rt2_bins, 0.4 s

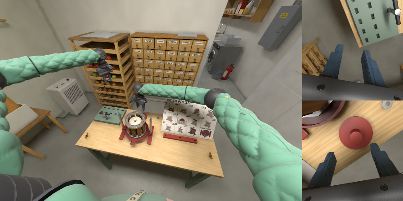R 743 218 152, -1 -1 -100, 46 89 -1, 59. L 819 506 352, 0 0 -100, -81 58 0, 32. Camera 150 22 802, 73 12 -67, 17 -99 0

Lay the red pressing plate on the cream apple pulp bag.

0 136 129 75 129 128 121 118 128 128 128 128 128 128 181
